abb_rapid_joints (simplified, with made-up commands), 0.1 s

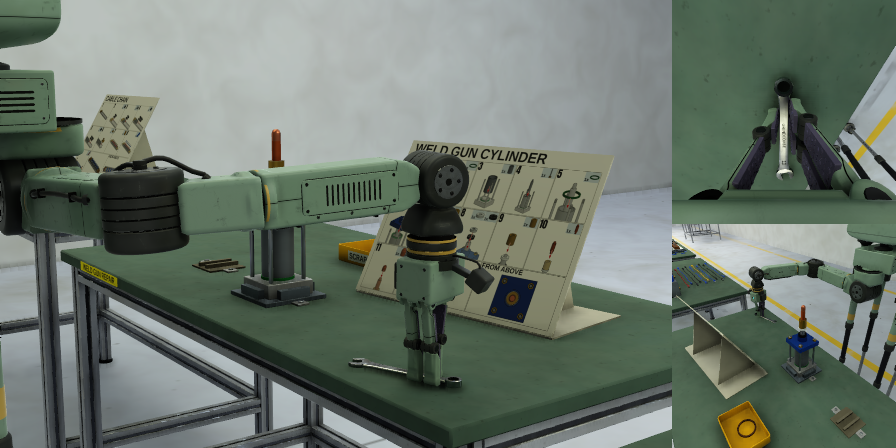R joints 95 94 -88 88 -87 93 66, 585 -437 20, 0 0 -100, -95 -30 0, 12. Torso joints 567. Base. Camera -193 -1353 408, 56 81 -17, 82 -57 0
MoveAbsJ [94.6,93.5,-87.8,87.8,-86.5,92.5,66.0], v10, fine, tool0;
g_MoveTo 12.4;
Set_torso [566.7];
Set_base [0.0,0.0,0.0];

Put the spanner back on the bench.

MoveAbsJ [94.7,93.4,-87.8,87.9,-86.6,92.5,66.1], v20, fine, tool0;
g_MoveTo 25.6;
Set_base [-0.1,0.0,0.0];
